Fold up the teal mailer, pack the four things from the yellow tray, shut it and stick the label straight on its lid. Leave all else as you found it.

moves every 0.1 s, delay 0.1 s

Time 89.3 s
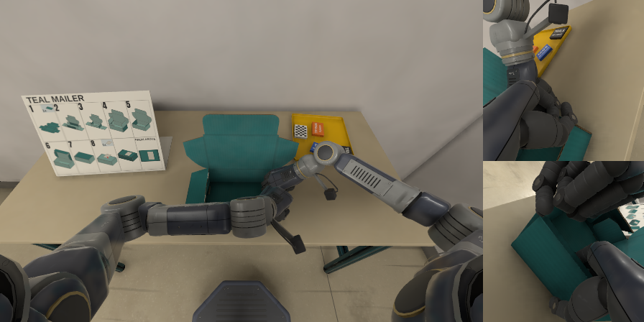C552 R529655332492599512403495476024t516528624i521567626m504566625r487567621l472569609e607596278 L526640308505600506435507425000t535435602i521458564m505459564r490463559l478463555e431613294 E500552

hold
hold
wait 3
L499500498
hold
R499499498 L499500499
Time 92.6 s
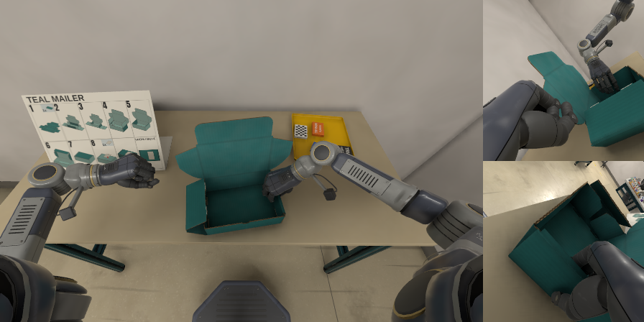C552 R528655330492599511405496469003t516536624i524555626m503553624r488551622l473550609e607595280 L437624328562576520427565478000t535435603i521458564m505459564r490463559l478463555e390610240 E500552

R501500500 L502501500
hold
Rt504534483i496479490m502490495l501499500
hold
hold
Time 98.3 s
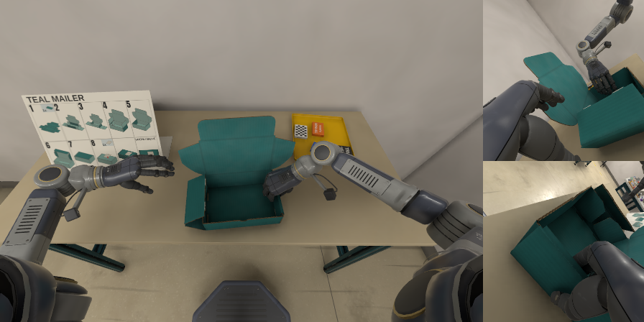C552 R528655330492599512405496470003t517536624i523556626m504553624r487549621l473551609e607595280 L438627327564574518429567479093t515508624i521401626m504399625r488398622l472399604e392611241 E500552

L507518496502506492500i500509499m500513500r500511500l500506503
L507520497502506492500i500512500m500512500r500511500l500508503e507506511
L511521498501507491500t500498498i500513500m500512500r500511500l500513502e506505516
Rt496532484i496481491 L515522500501508491500t500492499i500511500m500511500r500511500l501515501e508505522
L517520503502508491500t500490500i500505500m500505500r500505500
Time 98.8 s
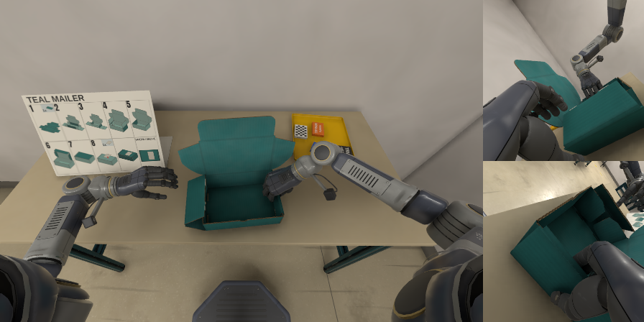C552 R528655330492599512405496470003t517536624i523556626m504553624r487549621l473551609e607595280 L443637326577562512439578490062t515496625i521419625m504418625r488416622l472413609e397616246 E500552

L519515505501508492500t500489500i500504500m500503500r500505500
Ri493486494m501492496r502493497l500499500 L523505503500505493500t500497500l500501500
L527496501501502494500t501490499i500506499m500503499r500501500l500499500
L528493500501500496500t500499500i500499500m500499500e509507500
Ri497482492r501493496 L527494500500499498500t500499500e507505499
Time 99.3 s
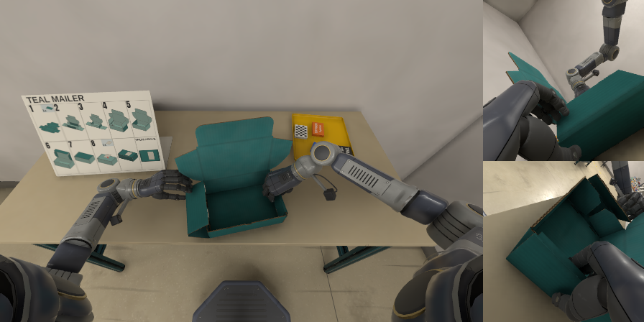C552 R528655330492599512405496469004t514535624i522555626m504553624r488551621l473551609e607595279 L455643327587549504451587498042t515483624i521427625m504426625r488425622l473423609e403620256 E500552

L524496500500500500500e505504499
L520497500500500504500t500503500i500496500m500497500r500497500l500497500e501502499
Rt501533484i500481491r501495497 L516498500499500513500
L513499500499500521500
L511501499499500526500t500501500
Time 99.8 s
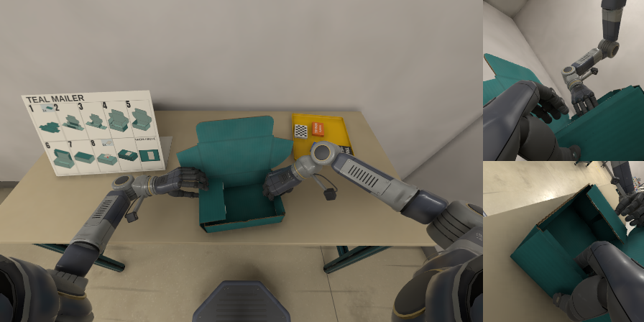C552 R528655330492599511405496469003t513535624i520555625m504553624r488550621l473550609e607595280 L467641328583556504444583497048t515485624i521423625m504422625r488422622l473419609e403621255 E500552

L510504499499500529500t500499500r500503500l500503500e477478508
Rt501533485i497482492 L509506499502503533500t500493500i500503500m500501500r500506500l500506500e473469520
L508508498506506536500t501491499i500504500m500502500e476464532
L505510498508509534500e483464536
L502512497509510530500t500494500i500504500m500502500r500503500l500503500e491467536
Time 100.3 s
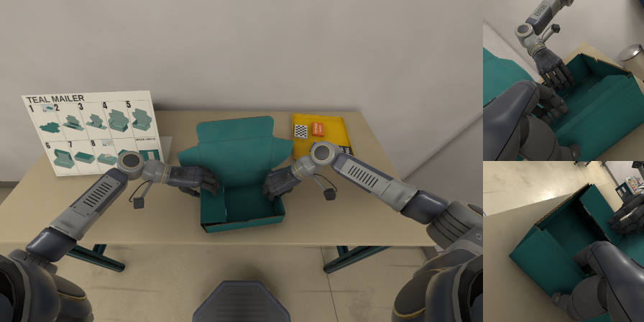C552 R528655330492599512405496470003t515535624i524554626m504552624r489550621l473550609e607595280 L471645328537593504407537503043t515481624i521424625m504423625r488426622l473424609e391607263 E500552

L498512496508510521500t500495500m500502500e497478525
L494510495506510511500i500503500m500503500r500503500l500503500e499490511
Rt501533484i495482491r500496498 L494508495503506503500t500496500i500504500m500504500r500503500l500503500
L497505496501502498500t500496499i500505499m500504500r500503500l500503500
L499503497t500494499i500506499m500504500r500503500l500503500
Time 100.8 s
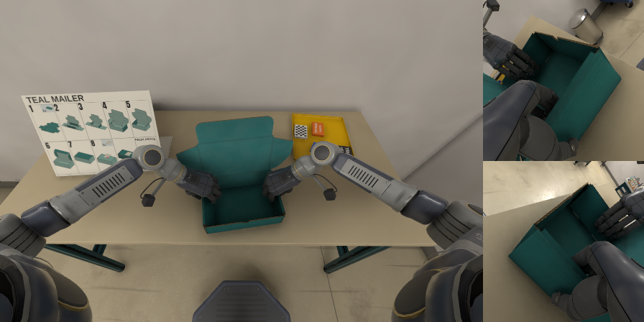C552 R528655330492599511405496470003t514535624i521555626m504553624r488551621l473550609e607595279 L468652326506599513402503522031t516473624i521428625m504427625r488430622l473429609e388598272 E500552

L499502498t500494498i500506499m500504499r500503500l500503500
L500504499t500494499i500505500
Rt504533485i501481491m500491495r501494497 L500506499t500494499i500506500m500503500r500503500l500503500
L500506499t500494499i500506499m500503500
L499505500t500493499i500507499m500504500r500503500l500503500
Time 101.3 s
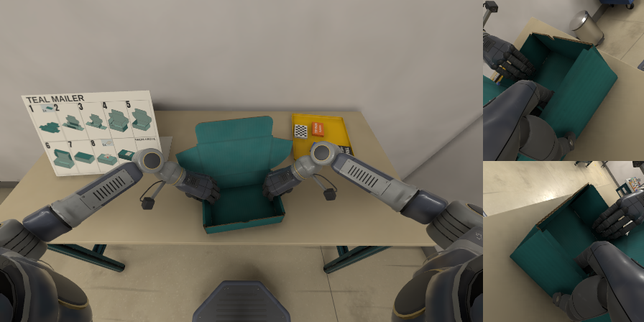C552 R528655330492599511405496469003t514536624i519555625m504553624r488551621l473550609e607595280 L468654326508599513402505522017t516465622i521434625m504433624r488435622l473433609e389599272 E500552

Lt500492498i500506498m500504499r500503500l500503500
Lt500493498i500506499m500504500r500503500l500503500
L501500499t500491497i500507498m500503499r500503500l500503500
R500499499 Lt500493498i500506499m500502500
Lt501490496i500507498m500502499
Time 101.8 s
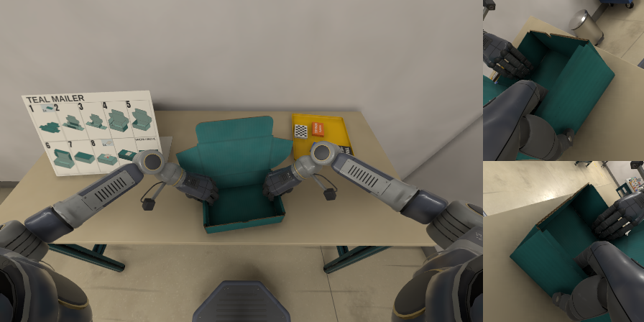C552 R528655330492599512405496469003t514535624i519555625m503553624r488551621l473550609e607595280 L468655326508599513402505522008t516461622i521438624m504438624r488439622l473437609e389599272 E500552

L501500500500501500500t501489496i499508498
R500499501500502501500 L501500504500502500500t501488495
R501499503500503501500 L501500510500503500500t501485495i499511497m500503500r500502500l500502500
R501499505500505500500 L502500515500505500500t501484494
R501500507500506500500 L502500519500506500500t501484494i500513496m500503500
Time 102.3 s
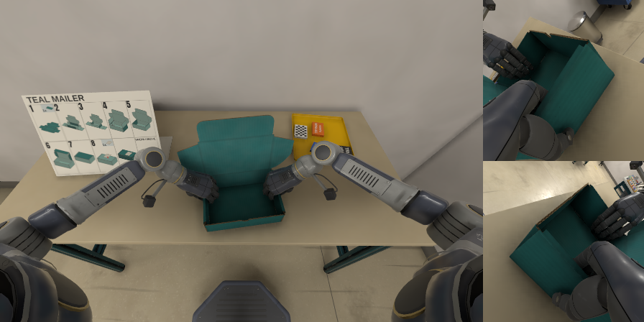C552 R529655331492599512404496472003t514535624i519554625m503553624r488551621l473550609e607595279 L468655330508599512403505525005t516460622i520438625m504441623r488441622l473439609e391599276 E500552

R501499507500506500500 L502500521500507500500t501482492i500515495m500503499r500502500l500502500e512494525
R500499507500506500500 L503500520500506500500t502481492i500516495m500504499e512493524
R500499505500505501500 L502500515500505500500t501480491i500517494r500502500l500502500
R500499503500504501500t505533484r501496498 L502500510t501478490m500504499
L501500504501502500500t501476489i499518493r500502500l500501500
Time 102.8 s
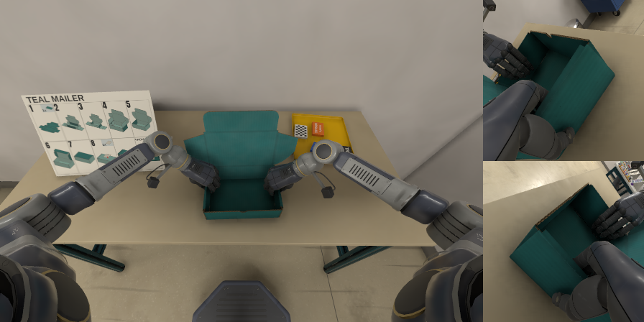C552 R529655335494599512402496482003t514535624i519554625m503553624r488551621l473550609e607595279 L469655339509599510406505535004t517460622i521439625m504443623r488443622l473441609e396596285 E500552

Lt501475488i498519493m500504498l500501500
hold
Lt502474487i499520492m500505498
Rt503523491i500488495m501494497r500497498 Lt502472486i500522492m500506498l500501500
Rt501505498i500497499m500499499r500499500
Rt500499500i500501500m500501500r500501500l500501500 L501501499
Rt500498500i500502500m500502500r500503500l500503500 L501501499
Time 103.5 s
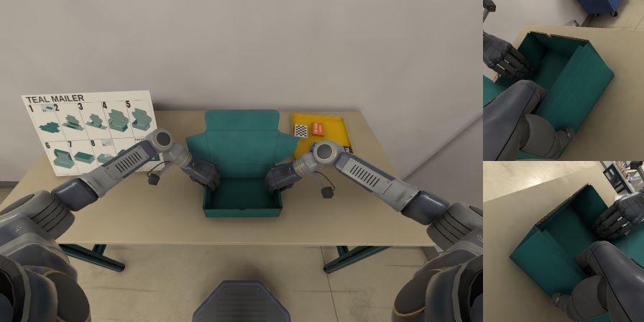C552 R529655335494599512401496484005t514534624i519555625m503553624r488551621l473550609e607596279 L469655340510599511407505536003t517459622i520439626m504444624r488445622l472444609e397596286 E500552

Rt500498500i500504500m500504500r500504500l500504500
Rt500497500i500506500m500507500r500508500l500507500
Rt500488499i500514500m500513500r500514501l500520500
Rt501484499i501515500m501514501r500518501l500521500 Li500522491m501507497r500501500
Rt501490500m501513501
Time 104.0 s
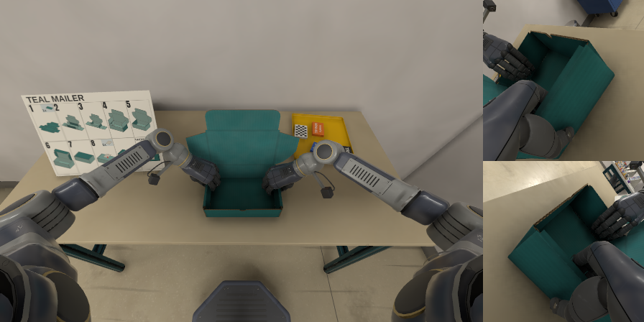C552 R529655335493599512401496484025t514525624i519566625m503564624r488563621l473565609e607596279 L469655341510599511407505536003t517459622i520439626m504444624r488445622l472444609e397596286 E500552

Rt500497500i501505500r500508500l500507500
Ri501502500
Rt500502500l500502500
R500496499l500501500e501495503
R500486499
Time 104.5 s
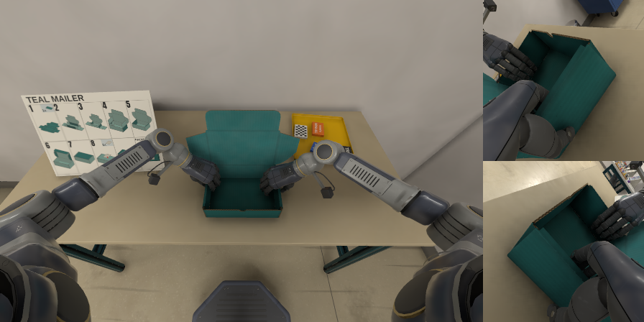C552 R529655335493599512401495484040t515519624i521574625m504574625r488575622l473577609e607596279 L470655341510599511407505536003t518459622i522439626m504444624r488446622l472444609e397596286 E500552

R500475499 Lt500472485
R500466499
R499459499e506479507
R496456499e505476509
R488459496500503500500e502480510
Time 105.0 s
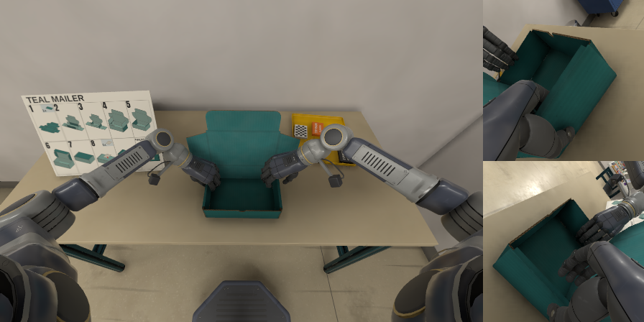C552 R529638335494599512401496484040t515519624i521574625m504574625r488575622l473577609e610588281 L469655341510599511407505536003t517459622i522439626m504444624r488446622l472444609e397596286 E500552

R472472487498513500500e500486509
R458485478496522501500e497487511
R453493474496525502500e492498512
R452497472496526503500e481524511 Lt499473486i497523490
R452499471496528503500e468546511
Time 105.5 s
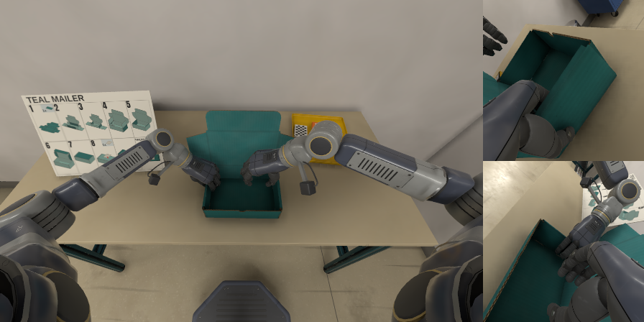C552 R510627326496600509402495517040t515519624i521574625m504574625r488575622l473577609e609581286 L470655341510599511407505536003t517459622i522439626m504444624r488446622l472444609e397596286 E500552

R454498473496528503500e460543516
R461498479496524502500e460527519
R471499484497518502500e466515516
R485499491499510501500 Lt500477489i504519493
Lt499481492i505517494m501505497
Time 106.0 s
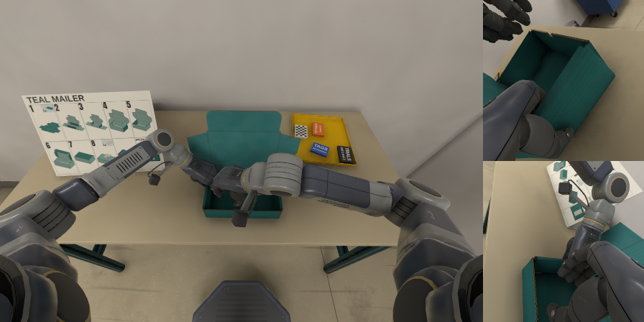C552 R489626314494600504417493556040t515519624i521574625m504574625r488575622l473577609e591598295 L470655340510599511407505537002t516459622i516440625m504443624r488446622l472444609e397596286 E500552

R501500499 Lt499478490i504519493m501506497
Lt499474487i501521491m501507496
Lt498472486
Lm500508496r500504498
Rt506503501i500505500m500501501 Lt500473486r500505497
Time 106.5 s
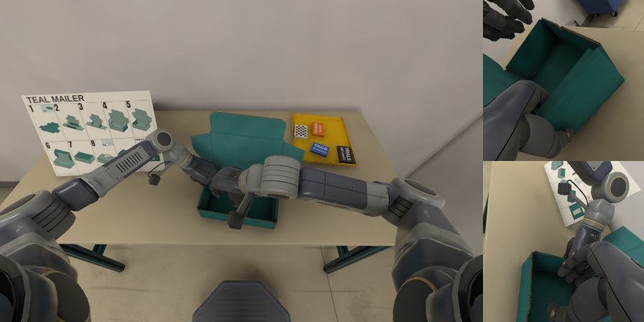C552 R489626314494600504418493557040t515519624i521574625m504574625r488575622l473577609e589599296 L470655340510599511407505536003t516459623i520440625m505442624r488445623l472444609e397596286 E500552

Rt531517498i502524499m500512502r499506501l499501500 Lm500509496
Rt549538485i503545490m500544500r498519501l496511498
Rt545556467i505552480m500562488r496550491l492525493
Rt517563456i504539478m501560475r496555483l490537482
Rt489550463r497542480l493529483
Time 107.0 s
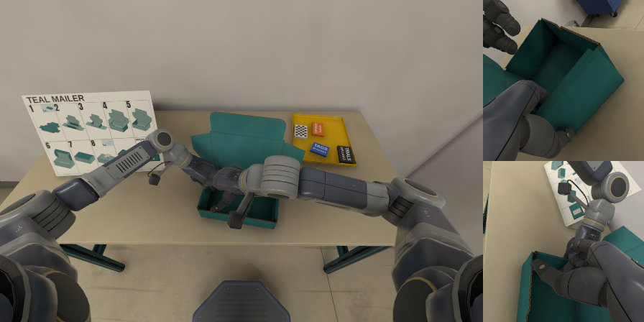C552 R489626314494600504418493557047t570565603i525626612m504628621r485611620l467596605e589599296 L470655340510599511407505537003t515459623i519440625m504442624r487445622l472444609e397596287 E500552

Rt487526481i501509492m500510492r499513492l497515489
Rt491508495i500496503m500497503r500504496l499506494
Rt500494507i498457518m500472518r500491506l499500500
Rt497482517i495414501m500418511r503445515l502474514
Rt487472522i495415458m501398469r506406488l512432505
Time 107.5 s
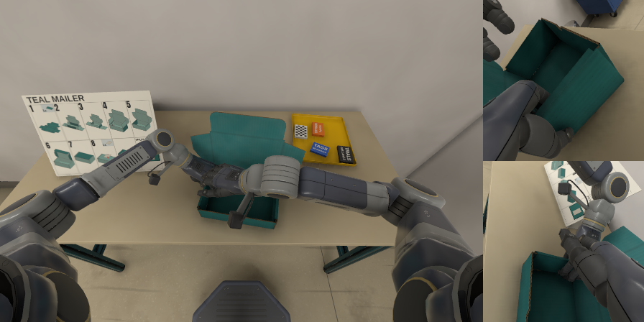C552 R489626314494600504418493557008t558598581i525611617m504630619r483631610l461617591e589599296 L470655340510599511407505537003t515459623i519440625m504442624r487445622l472444609e397596287 E500552

Rt478471519i497451446m501428441r506416449l516423472
Rt480483510i499489463m501474451r504458443l510451451
Rt489490504
Rt496497500i500500496m500500493l503501485
Rt499497500r500501495l501501496
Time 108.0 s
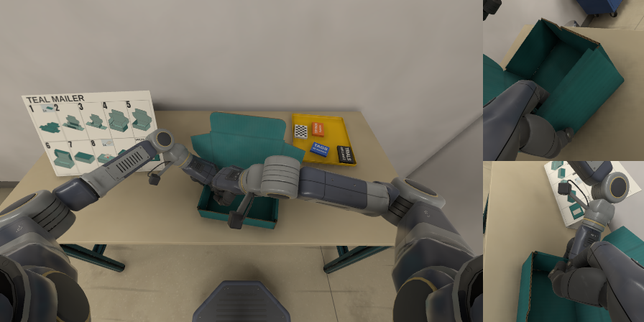C552 R489626314494600504418493557000t535567602i521542565m505539568r491536563l478537557e589599296 L470655340510599511407505537003t515459623i519440625m504442624r487445622l472444609e397596287 E500552

R495504499500503500500i500500499m500501497
R486511498500507500500t500499500
R477518497500510500500
R470523497500513500500
R470523497501513500500
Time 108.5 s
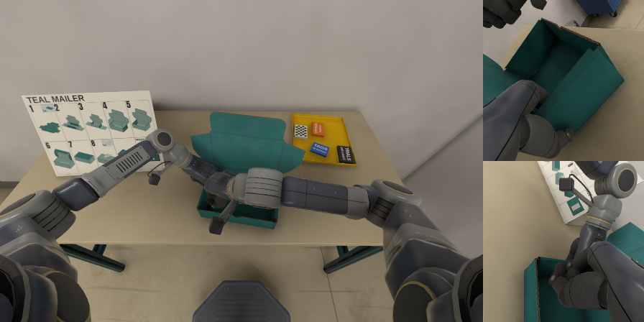C552 R481632313495600504425494566000t535565602i521542563m505540564r490537559l478538555e582603297 L470655340510599511407505537003t515459623i519440625m504442624r487445622l472444609e397596287 E500552

R476519497501511500500
R485512498501507500500
Re493501502
R500500499500501501500
hold
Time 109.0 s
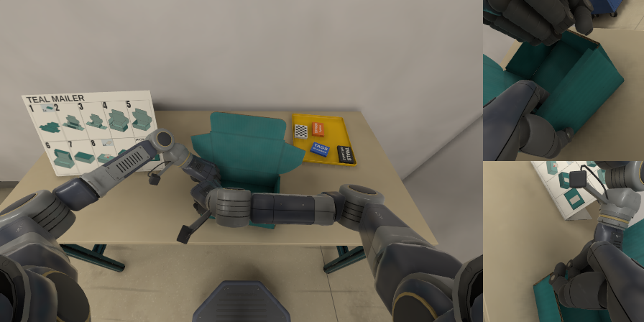C552 R472639313496600506435493576000t535565602i521542563m505540564r490537559l478538555e568608298 L470655340510599511407505537003t515459623i519440625m504442624r487445622l472444609e397596287 E500552

R501499499500500500500
R499502500500502500500
R495505501500504500500 Lm500510495r501504499
R492508501500507500500
R490510502500509500500
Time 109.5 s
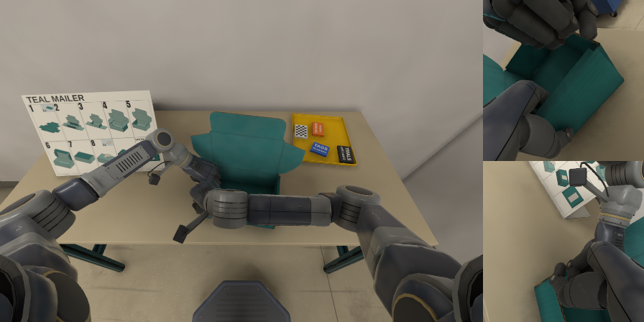C552 R470641313496600505439493579000t535565602i521542563m505540564r490537559l478538555e566609298 L470655340510599511407505537003t515459623i519440625m504443624r487445622l472444609e397596287 E500552

R491510502500509500500
R492508502501508500500
R496508501501505500500
R499510500
R501511499e503501498
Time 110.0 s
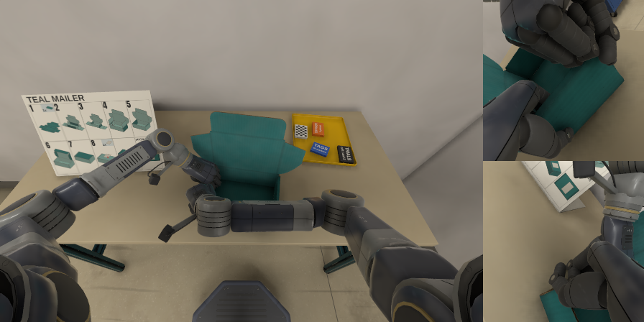C552 R466647314497600506450493586000t535565602i521542563m505540564r490537559l478538555e559612297 L470655340510599511407505537003t515459623i519440625m504443624r487445622l472444609e397596287 E500552

R503511499
R504514498 Lt500472485r500503499
R504517498
R505518497
R505519497 Lt500474487r501502499
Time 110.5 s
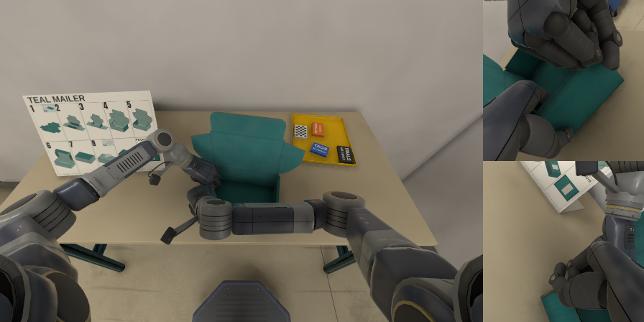C552 R466648315495599509450490586000t535565602i521542563m505540562r490537559l478538555e559613297 L470655341510599511407505536003t515459622i519440625m504442624r487445622l472444609e397597287 E500552

R505520497m500500502 Lt500487495i501510497m500505498r500501500
Rm500500503 Lt500501500i500499500m500501500r500501500
R505520497 Lt500502500i500499500m500499500r500499500l500498500
Rm500500503 Lt500503500i499498500m500497500r500497499l500496500
hold
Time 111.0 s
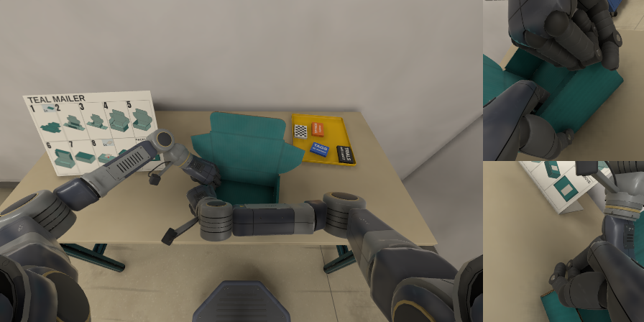C552 R466648316495599510450489586000t535565602i521542563m505540563r490537559l478538555e560613297 L469655341510599511407505536007t515461623i519438626m503441625r487444623l472443609e397597288 E500552

Lr500498500l500498500
R504517497
R503512497m500501503 Li500500499m500501499
R502503498
R501492499m500501502 Lt500501500i500499499r500499500l500499500
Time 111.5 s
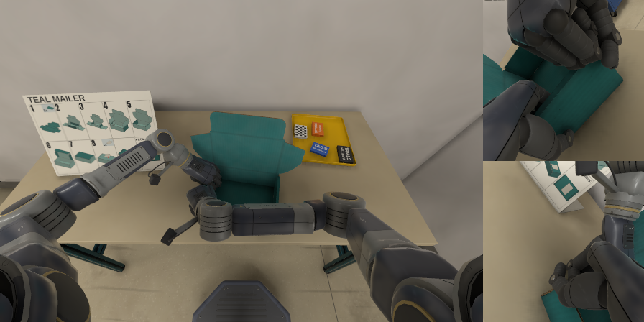C552 R466648315496600509450490586000t535565602i521542563m505540565r490537559l478538555e559613297 L470655341510599511407505536010t515463623i519437625m503439624r487441622l472440609e397597287 E500552

R500484499e496492508 Lt500508501i501495500m500495501r500491499l500492500
R500482498m500500499 Lt500509501i502496500m501494501l500492500
R500487498m500500498 Lt500508501i501498500m501495501r501494499
R500492498 Li501500501
R501495499 Li501501500l500499500
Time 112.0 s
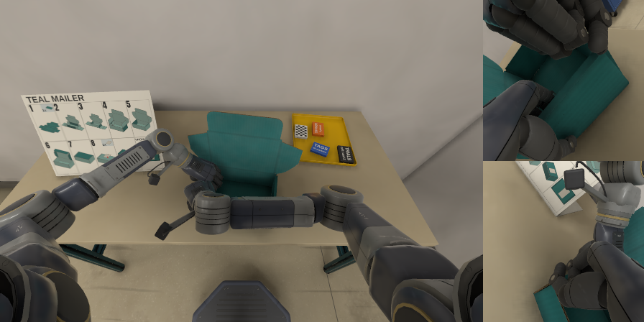C552 R466641314497600506450493586000t535565602i521542563m505541565r490537559l478538555e558610299 L470655340510599511407505536024t515472624i520432625m504434625r487433621l472432609e397596286 E500552

hold
hold
Li501501500
Lt500497500i500502500m500501500r500505500l500504500
Lt501493498i500504499m500502499
Lt501496499i499503499m500501499
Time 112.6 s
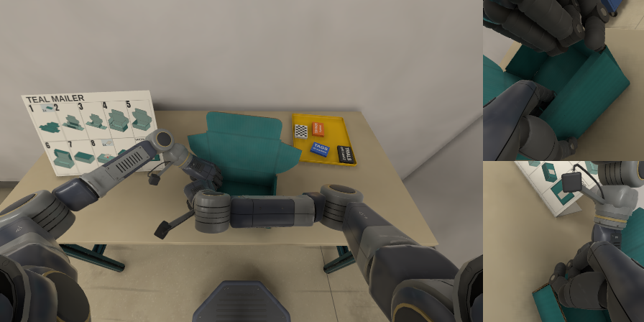C552 R466640314497600506450493586000t535565602i521542563m505541564r490537559l478538555e557610299 L470655340510599511407505536025t515473624i522432626m504433625r488434621l472432609e397596286 E500552

R501500498 Lm500501500r500502500l500502500
hold
R501500499 Lt500498500i500502500
hold
Lt499498500
Lt500499500i500501500
hold
Lt500501500i500499500m500499500r500499500l500499500
Lt500503500i500497500m500497500r500497500l500497500
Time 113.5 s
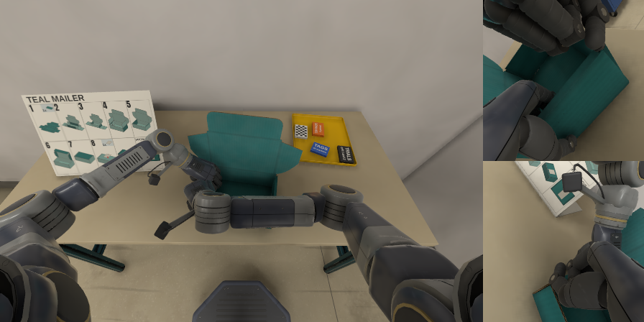C552 R466640314497600506450493586000t535565602i521542563m505541564r490537559l478538555e558610299 L470655340510599511407505536021t515470624i521434625m504435625r488438621l472436609e397596286 E500552

Lt500504500i500496500m500496500r500496500l500496500
Lt500505500i500496500m500494500r500494500l500494500
Lt500508500i500493500m500493500r500489500l500488500
Li500493499m500494500r500490500l500490500
Lt500505500i500494499
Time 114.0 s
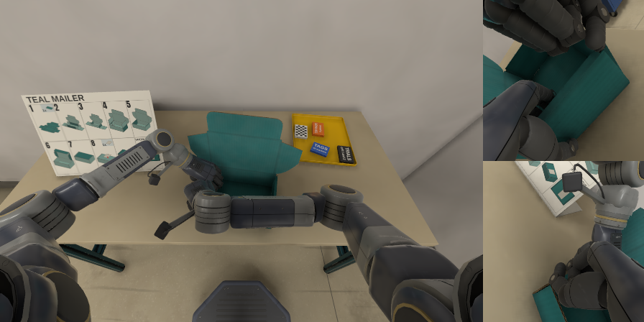C552 R466640314497600506450493586000t535565602i521542563m505541564r490537559l478538555e557610299 L470655340510599511407505536034t515476624i521427626m504428625r488431621l472428609e397596286 E500552

hold
Li500499500
Li500500501
Li500502501
Li500503500
Li500503500
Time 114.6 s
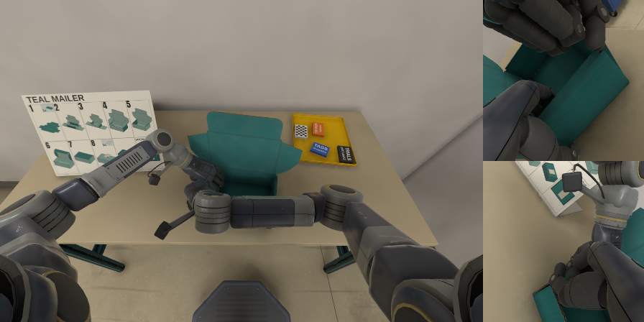C552 R466641314497600506450493586000t535565602i521542563m505541564r490537559l478538555e557610299 L470655340510599511407505536044t515481624i521421625m504425625r488424621l472422609e397596286 E500552

Li500503500
hold
hold
hold
R510497492 L501488499
R521495486 L501474499
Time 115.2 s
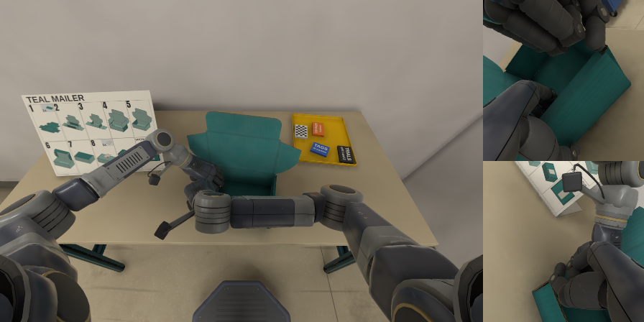C552 R466641314497600506450493586000t535565602i521542563m505541564r490537559l478538555e557610299 L470655340510599511407505536042t515481624i521424625m504425625r488424621l472422609e397596286 E500552

R534493486497495502500e537503489 L501463498i501502500e493483505
R545491490494490503500e557499484 L500457499e492479506
R550492499492485504500e567492477 L496459499i500501500e493481504
R549494507490482504500e568484473 L492464499t500500501e493483501
R550494510488481505500e563476472 L490472496495496502500
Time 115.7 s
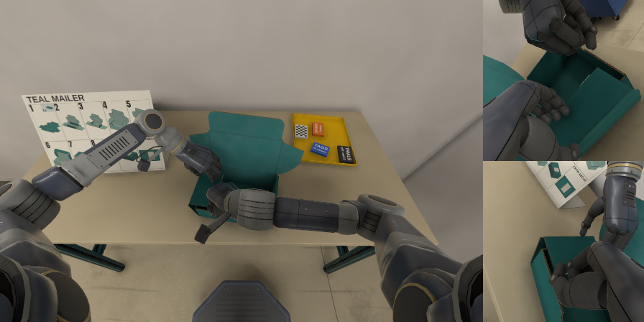C552 R485637309492600498439497579000t535565602i521542563m505541564r490537559l478538555e581610291 L468636340510599511407505537042t515482624i521425625m504425625r488424621l472422609e393588288 E500552

R551493511488480506500e555472472 L490483490487491504500
R552493512488479506500e542475474 L493493485480487506500
R554492514487478506500e528481480 L498502482476484507500
R552493514488479507500e515489488 L503507482475483508500t500500499
R537501510492485506500e506497494 L503508484478485507500
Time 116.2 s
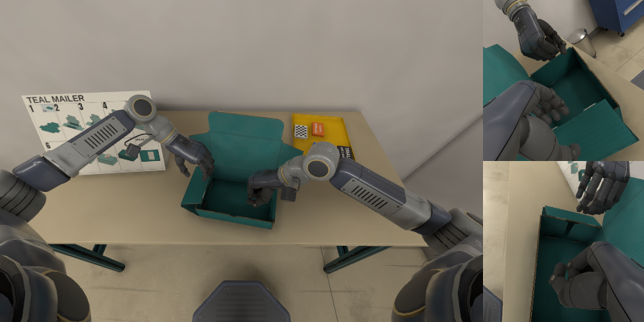C552 R514634314489595472413504549000t535565602i521542563m505541564r490537559l478538555e607598276 L464629334502599485402504517042t515482625i521425625m504425625r488424621l472422609e391582289 E500552

R521508505495491504500 L502506487483489505500
R509506501 L501503492491494503500
R502501500499499500500
hold
hold
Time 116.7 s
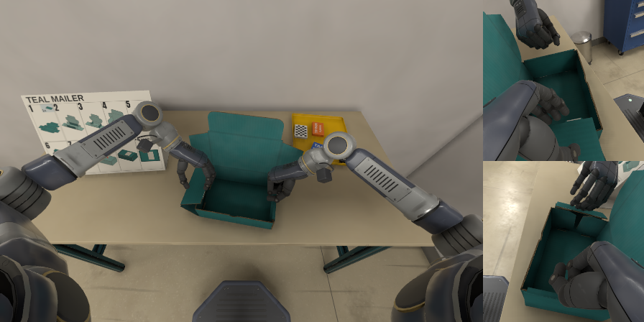C552 R525635317488592462406502535000t535565602i521542563m505541564r490537559l478538555e609598274 L465631327498592460400498499042t515482624i521425625m504425625r488424621l472422609e392582290 E500552

hold
R501500499
hold
L499499499
hold
hold
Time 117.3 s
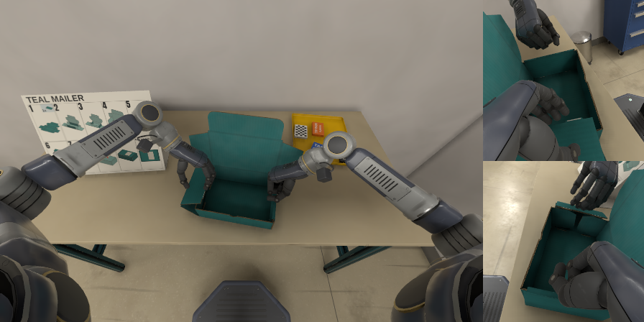C552 R525635317488592462406502535000t535565602i521542563m505541564r490537559l478538555e609598274 L465631327498592460400498499042t515482624i521425625m504425625r488424621l472422609e392582290 E500552

hold
Lt506497501i500494500m500499501
Lt530483498i501481499m500486503r499494501l500499500
Lt549461485i503454489m500463502r498474501l497491499
Lt546443468i505446479m500436485r497454493l493479494
Lt517436456i505455474m500444479r496443477l490467485
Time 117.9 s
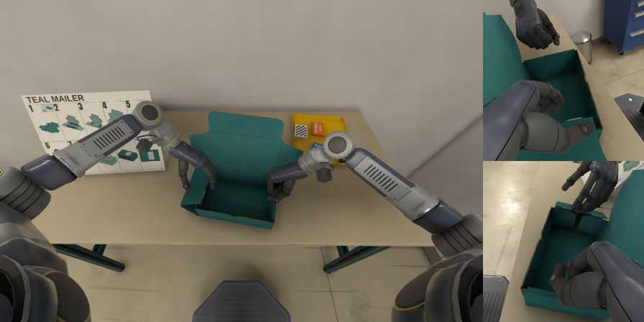C552 R525635317488592462406502535000t535565602i521542563m505541564r490537559l478538555e609598274 L465631327498592460400498499048t556457618i523391621m504398629r486407623l471416609e392582290 E500552

Lt488448462i503478483m500468482r497464481l492468480
Lt486472479i501493494m500489491l496481486
Li499509507m500496496r499493494l499492493
Lt500506506i497548521m500527515r500508506l499499499
Lt498518517i495588500m501583512r503557519l502522513
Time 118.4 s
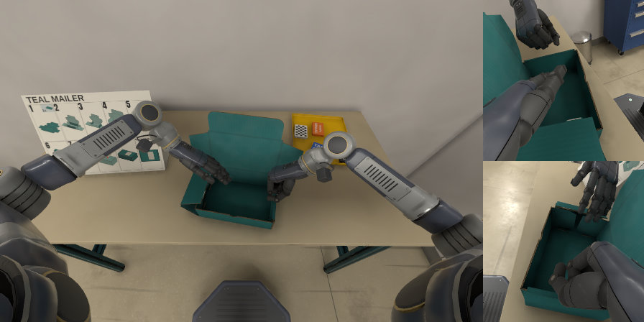C552 R525635317488592462406502535000t535565602i521542563m505541564r490537559l478538555e609598274 L465631327498592460400498499023t559397575i526366606m504352608r483358601l461381589e392582290 E500552

Lt488529523i495584457m501604471r507598492l511566508
Lt478528519i497548448m501573443r507586450l516578474
Lt480517510r505542439l512554455
Lt489510505i500500491l507516460
Lt496505501i500500495m500500493l503500483
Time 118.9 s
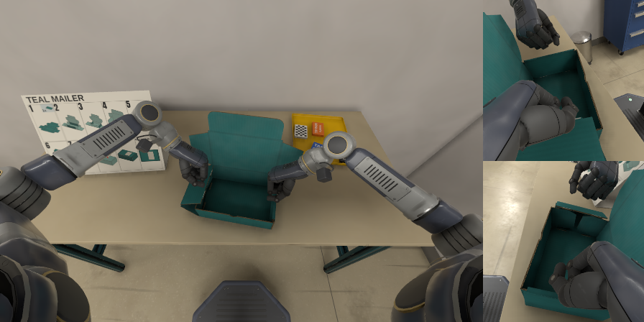C552 R525635317488592462406502535000t535565602i521542563m505541564r490537559l478538555e609598274 L465631327498592460400498499000t537430601i521459568m505460570r490463564l477464565e392582290 E500552

Lt499504502i500499496m500499495l501499494
R500503498 L501505499t499502501i500499497
R500508497500501500500 L501514499500501500500t499501500
R501512497 L501520498
R501514497 L501523498500501500500t500500499e505508501
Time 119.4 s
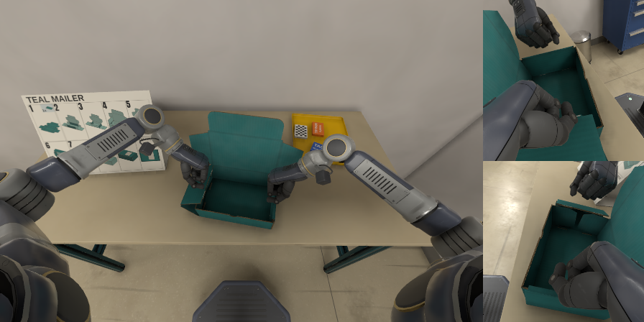C552 R525638316487591462407502536000t535565602i521542563m505541564r490537559l478538555e609599273 L465635328498592460400498500000t535435603i521458564m505460564r490462559l478463555e393583290 E500552

R500513498 L500520499
R500510499 L500514499
R500509499 L500511499
R500510499 L500511499
R500511499 L500512499
